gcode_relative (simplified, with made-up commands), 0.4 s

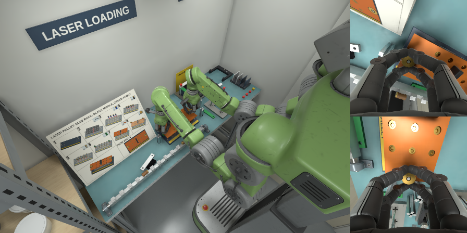R 528 -15 52, 0 1 -100, 98 18 0, 0, tips 19 -6 147, 18 5 146, -18 6 147, -18 -5 146. L 520 191 54, 0 0 -100, 46 -89 0, 0, tips 19 4 146, 18 -6 147, -18 -5 146, -18 6 146. Base. Camera 46 508 874, 48 -40 -78, -64 -77 0

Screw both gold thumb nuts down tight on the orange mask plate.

T1 G91 G1 X0.0 Y0.0 Z0.0 A-0.1 B0.1 C1.5 S0.0
T1 M100 (thumb) 0.6 -8.2 4.1
T1 M100 (index) 0.0 11.1 6.2
T1 M100 (middle) 0.0 11.1 6.1
T1 M100 (ring) 0.0 -11.1 6.1
T2 G91 G1 X0.0 Y0.8 Z2.1 A0.0 B-0.5 C1.4 S0.2
T2 M100 (thumb) -0.1 11.4 5.0
T2 M100 (index) 0.0 -13.7 7.0
T2 M100 (middle) 0.0 -13.0 6.7
T2 M100 (ring) 0.0 12.4 5.9
